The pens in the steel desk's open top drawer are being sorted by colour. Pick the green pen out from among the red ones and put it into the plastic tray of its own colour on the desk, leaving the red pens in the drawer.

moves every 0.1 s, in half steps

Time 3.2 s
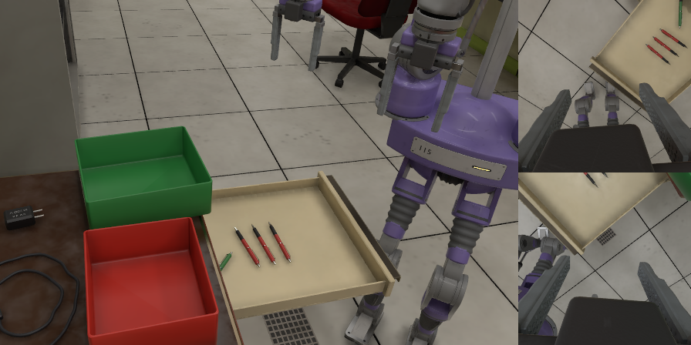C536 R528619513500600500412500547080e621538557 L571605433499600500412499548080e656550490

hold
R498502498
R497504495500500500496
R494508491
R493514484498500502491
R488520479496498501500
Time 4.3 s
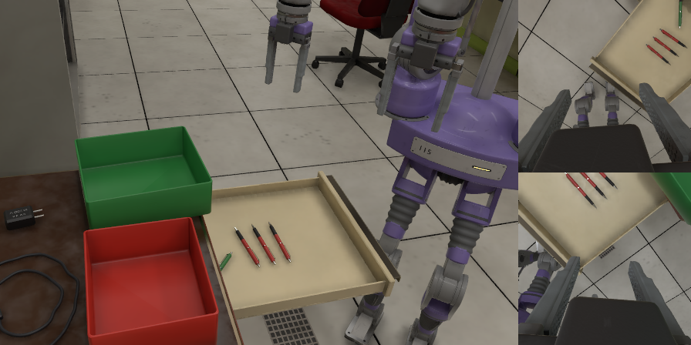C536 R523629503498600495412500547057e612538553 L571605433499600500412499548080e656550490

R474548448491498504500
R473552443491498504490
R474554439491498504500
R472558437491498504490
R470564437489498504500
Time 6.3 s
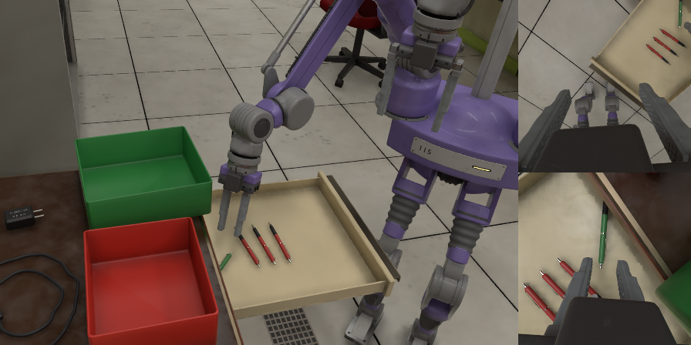C536 R499694455488595471409501541028e564568516 L571605433499600500412499548080e656550490

R497524493
R499516496
R498508498
hold
hold
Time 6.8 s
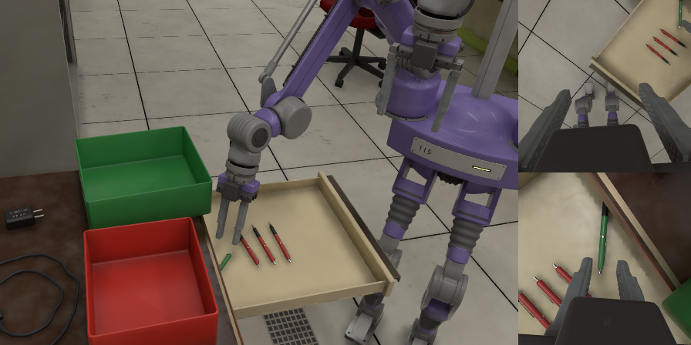C536 R499699453488595471409501541028e563571515 L571605433499600500412499548080e656550490

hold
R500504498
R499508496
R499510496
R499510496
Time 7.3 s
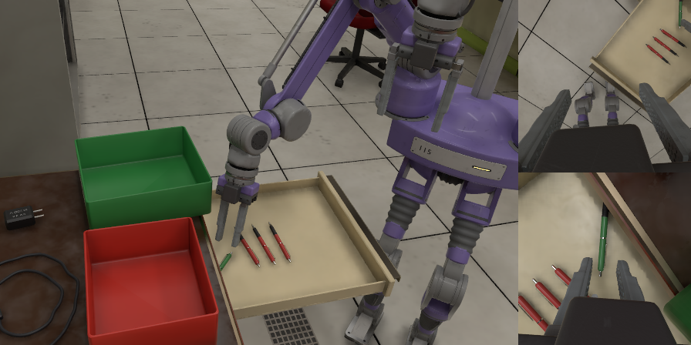C536 R499700453488595472409501541028e562572514 L571605433499600500412499548080e656550490

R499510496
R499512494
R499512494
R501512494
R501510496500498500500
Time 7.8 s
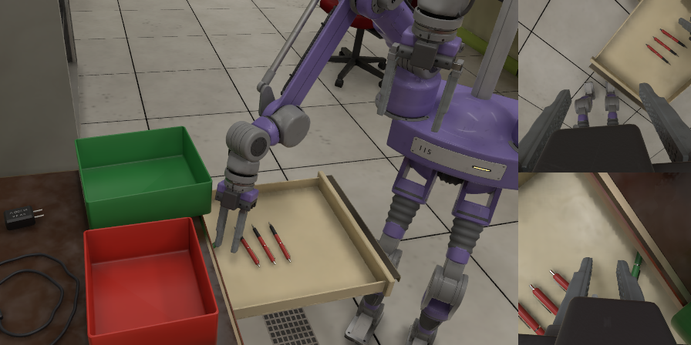C536 R499703451488595472409501541028e561575513 L571605433499600500412499548080e656550490

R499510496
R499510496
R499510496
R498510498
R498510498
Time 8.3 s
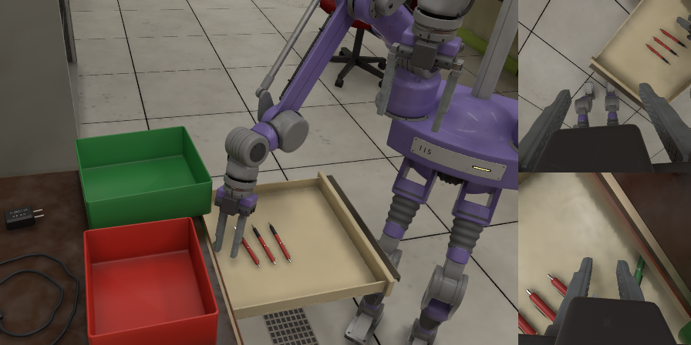C536 R498706450488595471408501540028e560577511 L571605433499600500412499548080e656550490

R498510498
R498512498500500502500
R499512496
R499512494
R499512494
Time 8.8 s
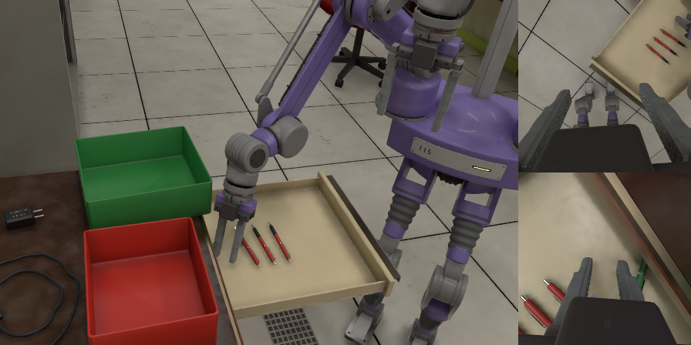C536 R498709449487595471408500540028e559580510 L571605433499600500412499548080e656550490

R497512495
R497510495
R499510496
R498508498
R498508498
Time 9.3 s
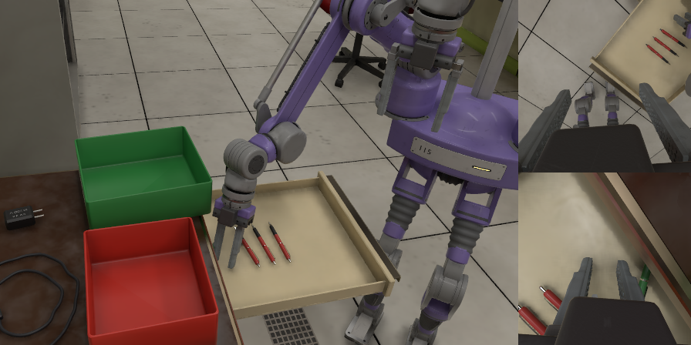C536 R497712448487595471408500540028e558582509 L571605433499600500412499548080e656550490

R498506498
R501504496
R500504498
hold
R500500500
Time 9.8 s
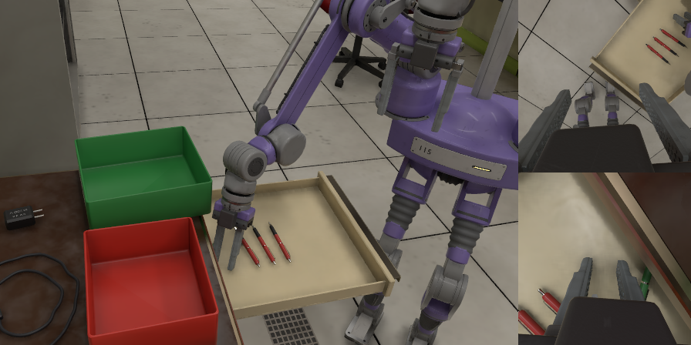C536 R497713448487595471408500540028e558583509 L571605433499600500412499548080e656550490

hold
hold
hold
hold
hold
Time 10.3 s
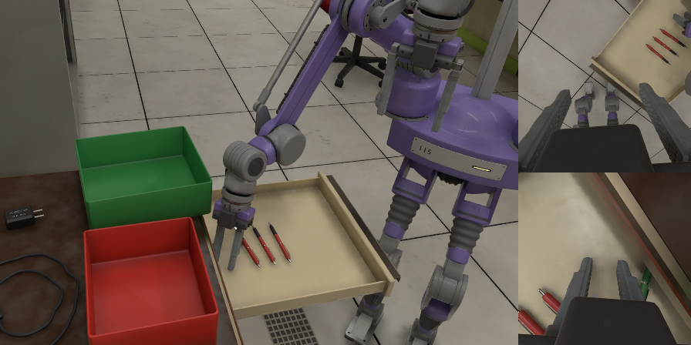C536 R497713448487595471408500540028e558583509 L571605433499600500412499548080e656550490

R502496502498500500500
R503492505498500502500
R504486509495502503500
R503480515491506504500
R504474519489508506500
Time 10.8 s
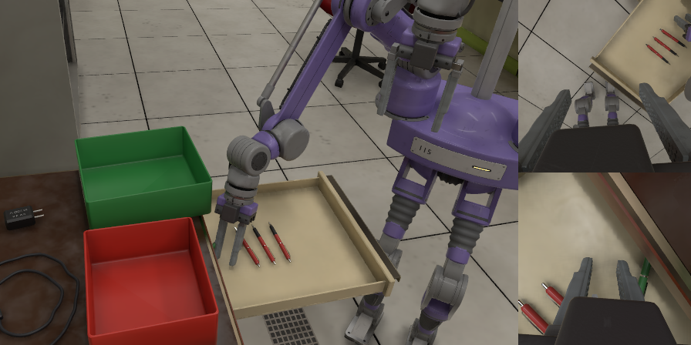C536 R498710450485593468409500542028e559580510 L571605433499600500412499548080e656550490

R504474521487508505500
R502476529486508507500
R499482536484508509500
R498488538482510509500
R496492538482512509500
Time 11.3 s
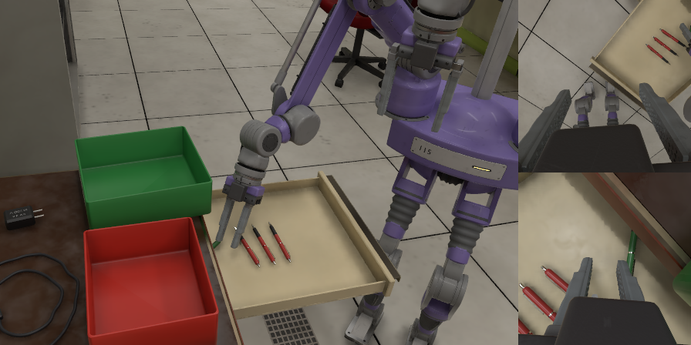C536 R498705457477588458412500548028e560573516 L571605433499600500412499548080e656550490

R493498533484510509500
R488502530484508509500
R485506523488506508500
R484508519493506505500
R485508513
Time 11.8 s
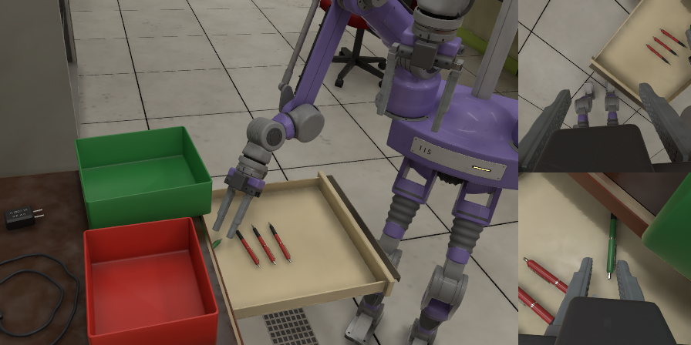C536 R495705464467579449417500555028e556575518 L571605433499600500412499548080e656550490

R486506507
R491504502
R496502499
hold
hold
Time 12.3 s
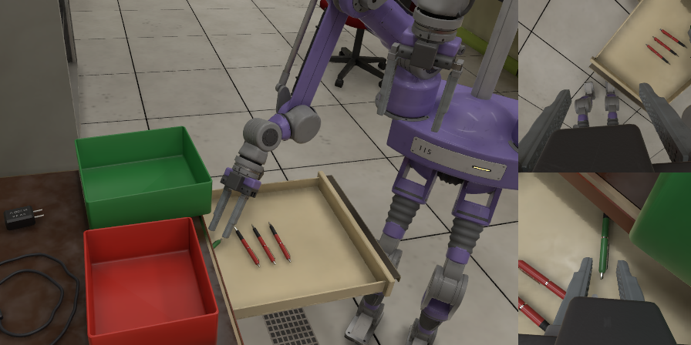C536 R493706466466579449417501556028e555576519 L571605433499600500412499548080e656550490

R500500500
hold
hold
R498504498
R497506495
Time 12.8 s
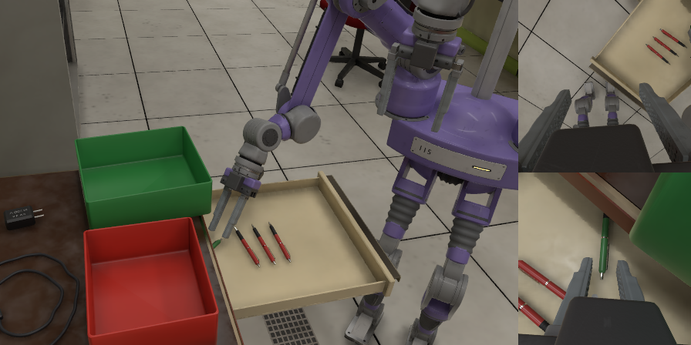C536 R493706466466579449417501556028e555577519 L571605433499600500412499548080e656550490

R495508493
R495510493
R497512495
R497510495
R497508493
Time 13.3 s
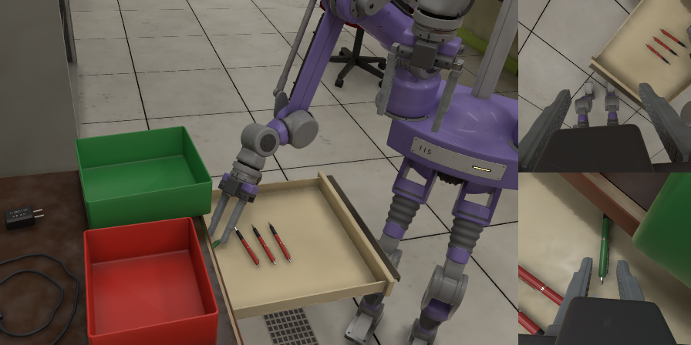C536 R492709464466579449417501556028e554579517 L571605433499600500412499548080e656550490

R495510493
R495510493
R495508493
R497508493
R499508496
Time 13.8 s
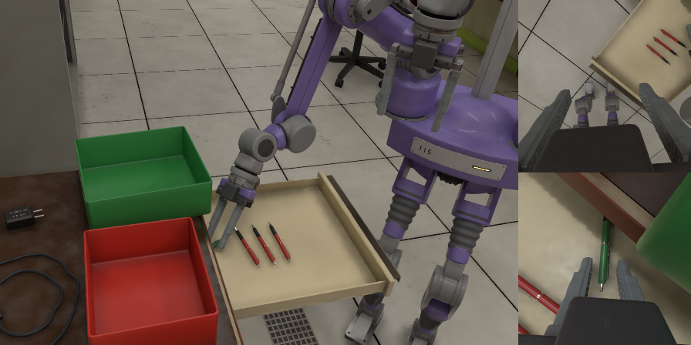C536 R491711462466579449417500556028e553582516 L571605433499600500412499548080e656550490

R499506496
hold
R498502498
R498502500
R498502500
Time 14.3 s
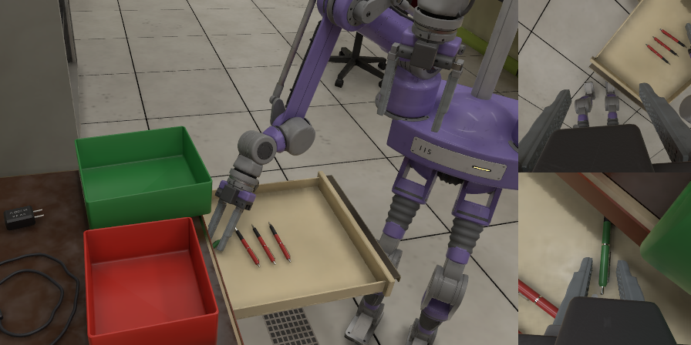C536 R490712461466579449417500556028e552583516 L571605433499600500412499548080e656550490

hold
hold
R500502500500500500494
hold
hold
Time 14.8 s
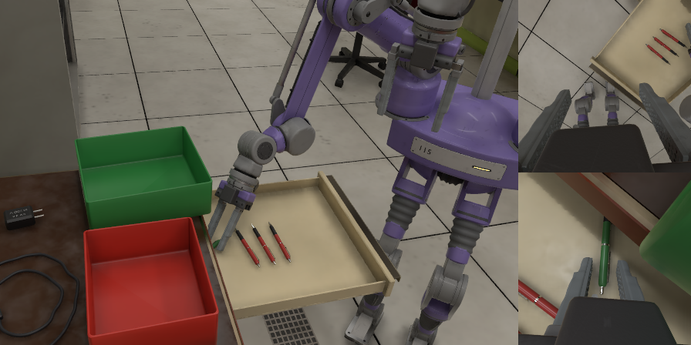C536 R490712461466579449417500556027e552583516 L571605433499600500412499548080e656550490

hold
R500502498500500500494
hold
R500502500500500500494
hold
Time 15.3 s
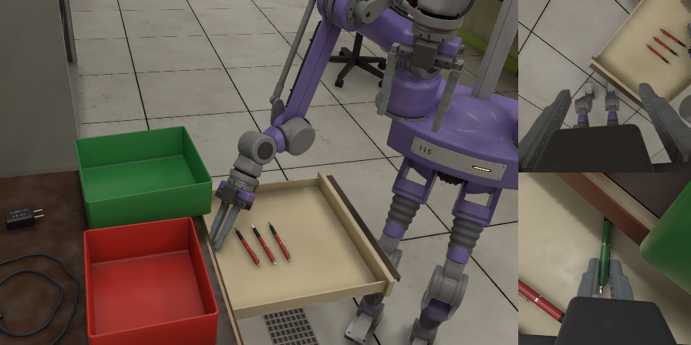C536 R490712461466578448417500556012e552583516 L571605433499600500412499548080e656550490

R500502500500500500496
hold
hold
hold
R500500500
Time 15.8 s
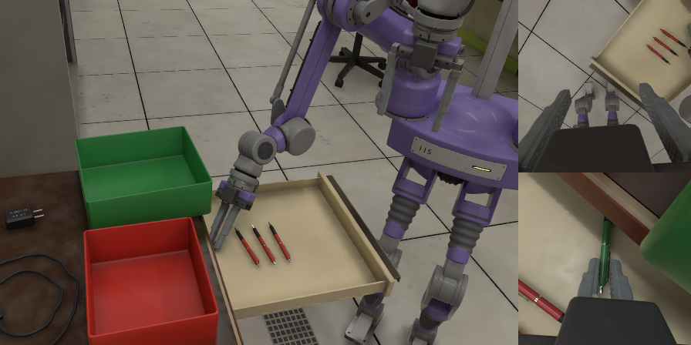C536 R490712461465578448417500556012e552583516 L571605433499600500412499548080e656550490

R500496500
R504488501
R508482502
R516478503
R522476504
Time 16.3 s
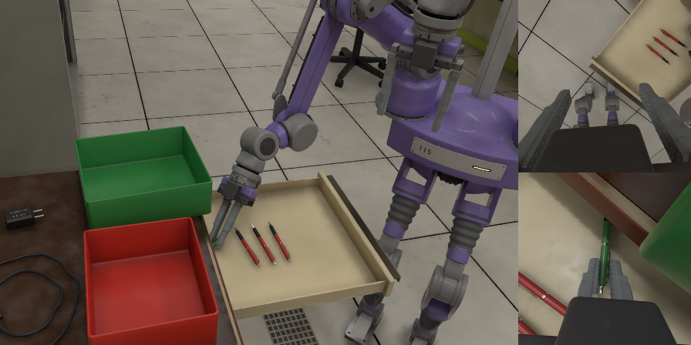C536 R492709462466578448417500556011e554579516 L571605433499600500412499548080e656550490

R531480506
R539486508502500498500
R545490509505500497500
R549494508505500495500
R554494507507500495500
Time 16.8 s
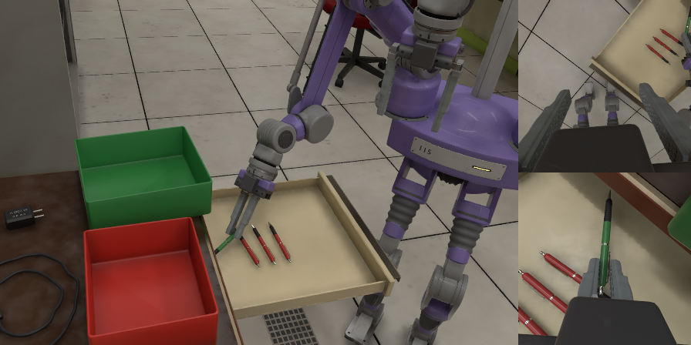C536 R501705464467580450417500556011e559573516 L571605433499600500412499548080e656550490

R554490507507500495500
R547478508507500495500
R539464510505500495500
R524454511
R512450509
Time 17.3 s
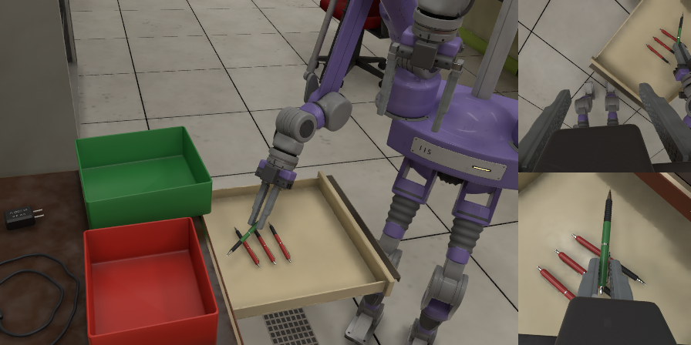C536 R514698466470584455417501556011e568564519 L571605433499600500412499548080e656550490

R507450507
R503452507
R501458506
R499464504
R497472504
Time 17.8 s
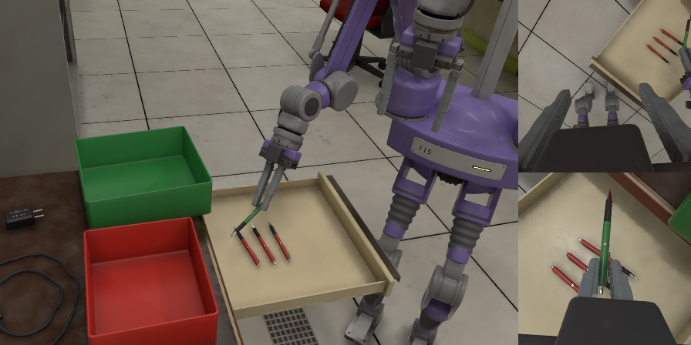C536 R515687468470584455417501556011e576554526 L571605433499600500412499548080e656550490

R497478504
R497484504
R500490502
R500496502
hold
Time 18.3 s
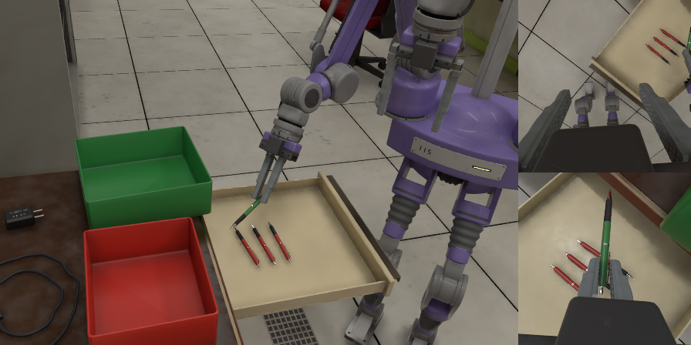C536 R515682469470584455417501556011e578552528 L571605433499600500412499548080e656550490

R500500500
hold
hold
R500496500
R500492502
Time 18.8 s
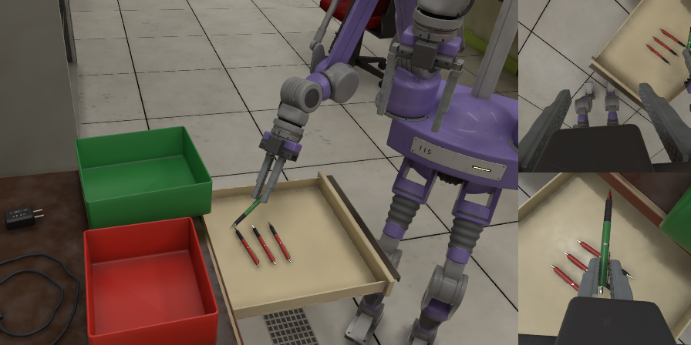C536 R515682469470584454417501556011e578552528 L571605433499600500412499548080e656550490

R499484504
R501478504
R501470504
R499464504
R497454505
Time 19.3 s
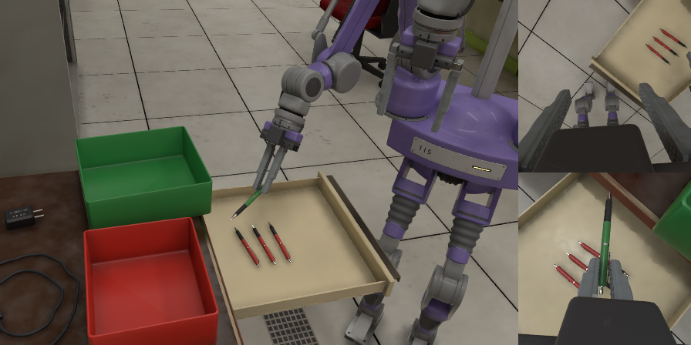C536 R515675470470584455417501556011e583548532 L571605433499600500412499548080e656550490

R493446507500500502500
R488438510
R481436512
R468442516500504500500
R451450518500508500500
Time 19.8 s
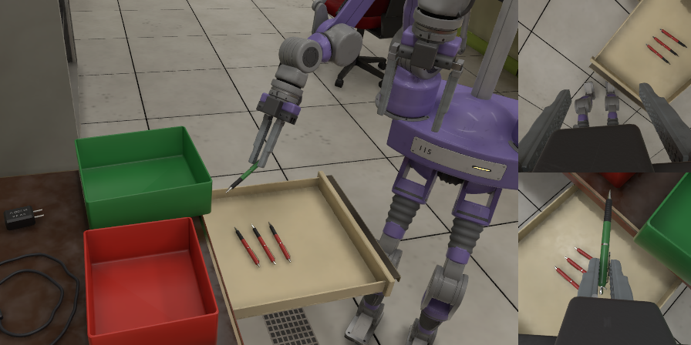C536 R510659473469584455418500557011e593542541 L571605433499600500412499548080e656550490

R435462519500514500500
R423474519500520500500
R417486517500526500500
R412494521502532500500
R412500521502534500500
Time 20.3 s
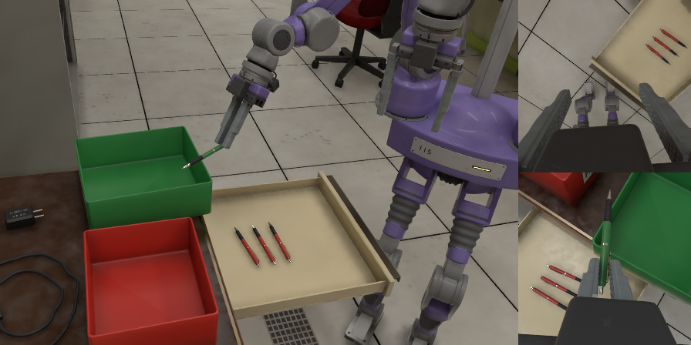C536 R490653478462585463431501572011e588544540 L571605433499600500412499548080e656550490

R412500521502534500500
R413504515500534500500
R414508511500532498500
R420518510502524498500
R429526508502518500500
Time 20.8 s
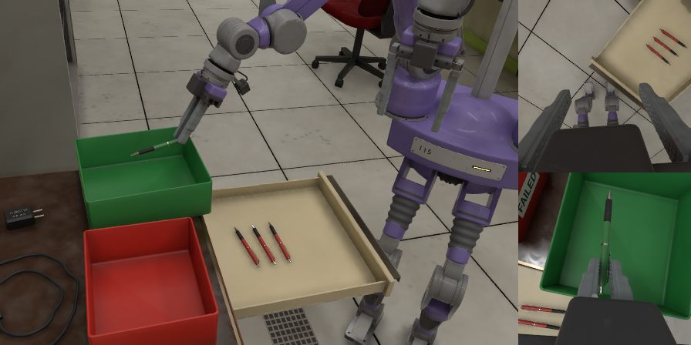C536 R469654482455585475452501588011e576550535 L571605433499600500412499548080e656550490

R444540505500512502500
R456552503500508500500
R473556505
R485554503
R493548503
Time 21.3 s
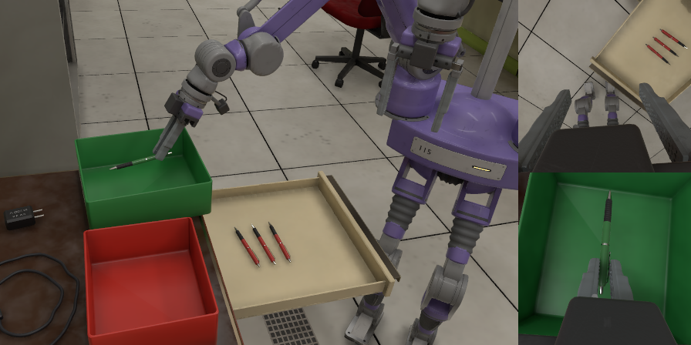C536 R456668483453585479460500592011e564559531 L571605433499600500412499548080e656550490

R496542499
R498536500
R500532502
R500522500
R500512498
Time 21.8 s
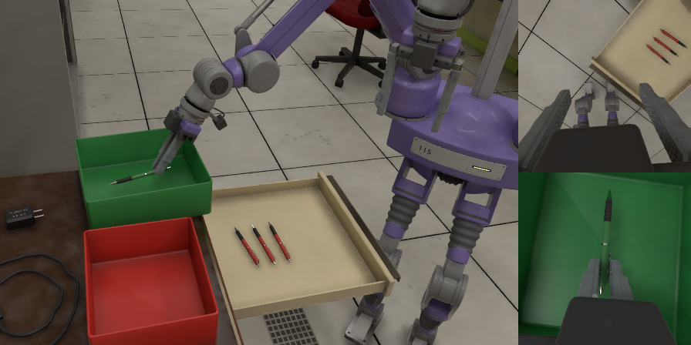C536 R456677483453585479460500591011e560564529 L571605433499600500412499548080e656550490

hold
hold
hold
R500502500
R500506502
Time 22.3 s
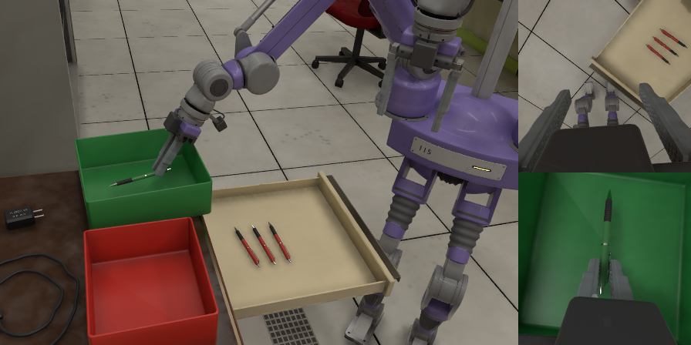C536 R456678483453586479460500591011e559564529 L571605433499600500412499548080e656550490

R500510500500500502500
R500510500
R500510500
R498512500
R498512500
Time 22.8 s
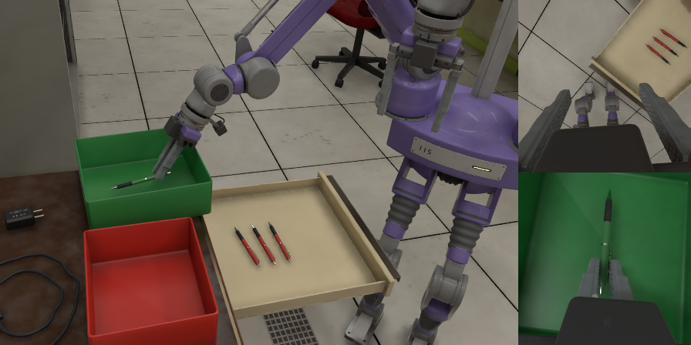C536 R456680483452585479460500591011e558566528 L571605433499600500412499548080e656550490

R500512500
R500510500
R498510500
R500510502
R502512502500500502500
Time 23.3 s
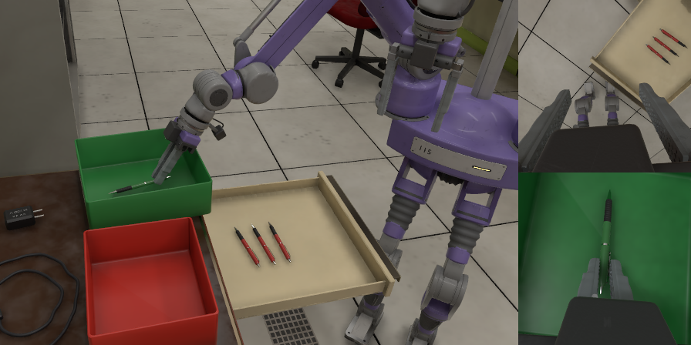C536 R455684483452585479460500591011e557568527 L571605433499600500412499548080e656550490

R502512500
R500510498
R500510498
R500512498
R500510500
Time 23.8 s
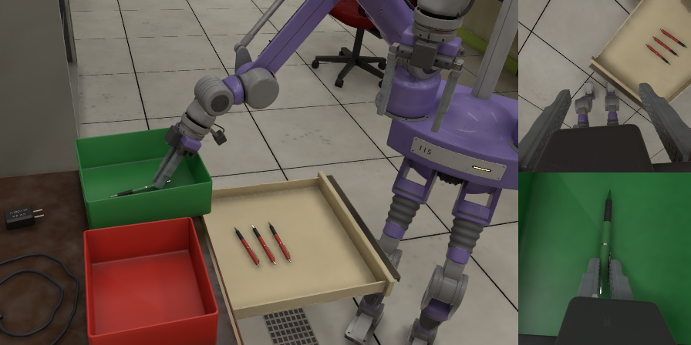C536 R456687483451585479460500592012e556569527 L571605433499600500412499548080e656550490

R498506500
R498506500
hold
R500504502
hold
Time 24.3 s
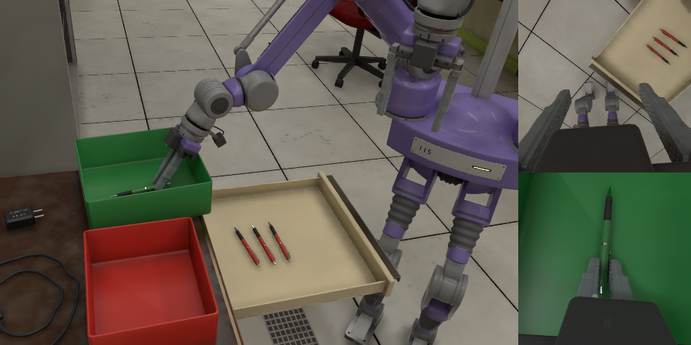C536 R455688483451584478460500591011e555570527 L571605433499600500412499548080e656550490

hold
hold
R500500500500500500528
hold
hold
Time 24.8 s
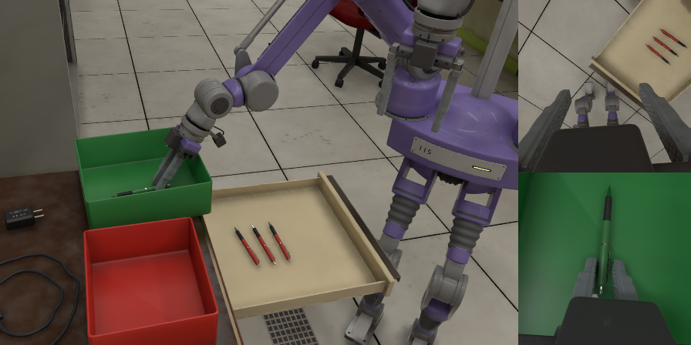C536 R455688483451584478459500591026e555570527 L571605433499600500412499548080e656550490

hold
hold
hold
R500498500
R502492500
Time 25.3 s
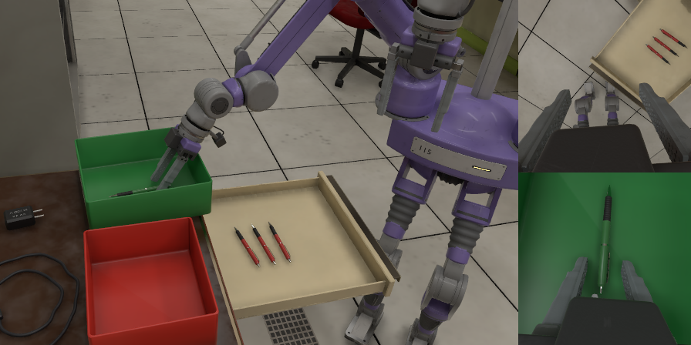C536 R455688483451584478459500591039e555570527 L571605433499600500412499548080e656550490

R502480500
R502468500
R502456500500500500510
R504444499
R506432501500500500526
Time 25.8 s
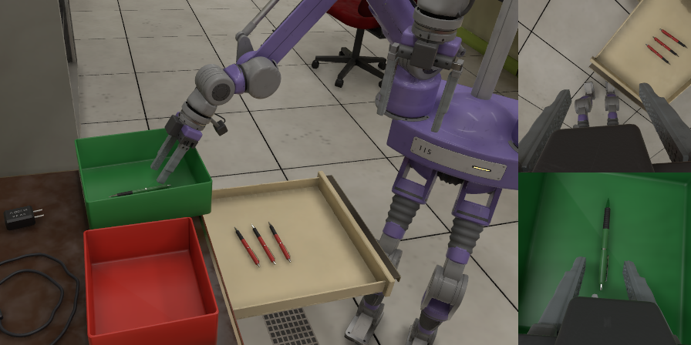C536 R456680483451584478459500591044e560564529 L571605433499600500412499548080e656550490

R509424506
R514420509500500500515
R520418510
R524420511
R531426510
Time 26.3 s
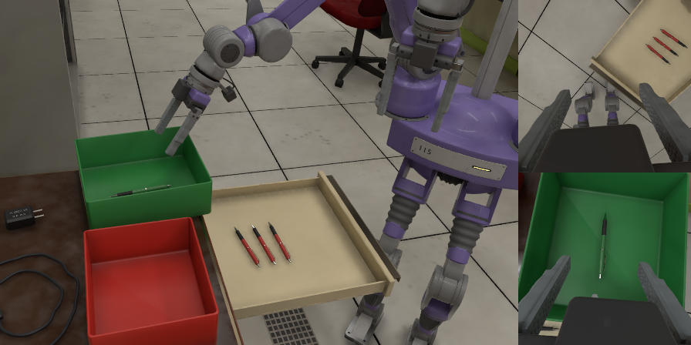C536 R460659485451585478459500591079e572553534 L571605433499600500412499548080e656550490

R536432514
R540440516
R540452516
R536466514
R529478508
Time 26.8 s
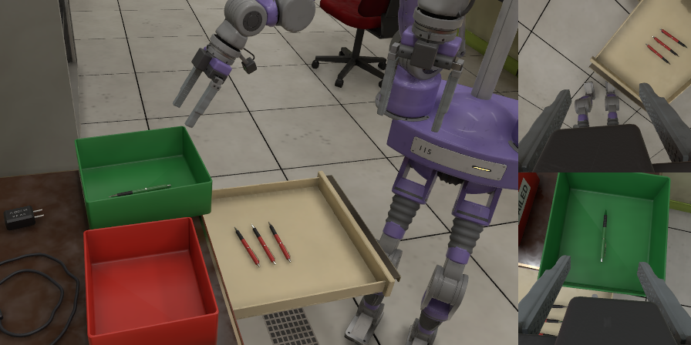C536 R471642489451585478459500591079e586544541 L571605433499600500412499548080e656550490

R519488506
R511494504
hold
hold
hold
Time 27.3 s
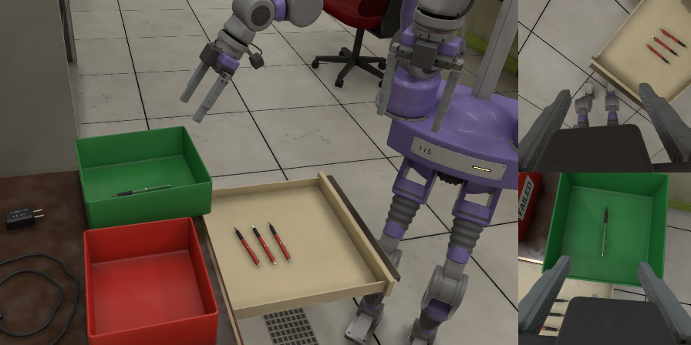C536 R474641490451585478459500591079e589543542 L571605433499600500412499548080e656550490

hold
hold
hold
hold
hold
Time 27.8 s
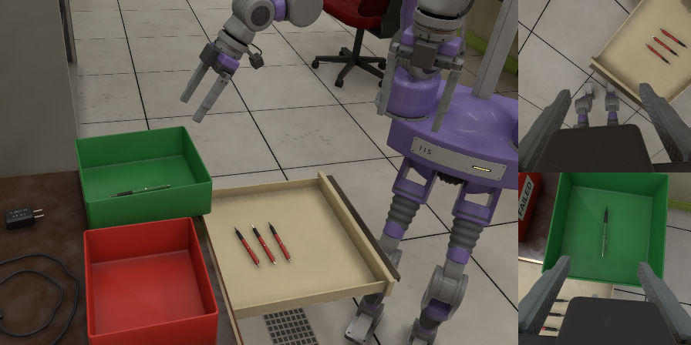C536 R473641490451585478459500591079e589543542 L571605433499600500412499548080e656550490

hold
hold
hold
hold
hold
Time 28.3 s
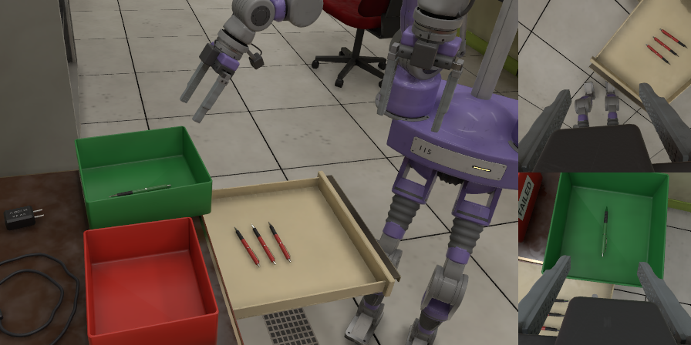C536 R473641490451585478459500591079e589543542 L571605433499600500412499548080e656550490

hold
hold
hold
hold
hold
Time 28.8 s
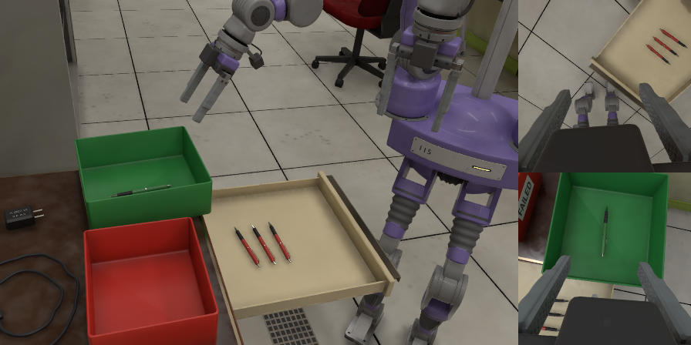C536 R473641490451585478459500591079e589543542 L571605433499600500412499548080e656550490

done
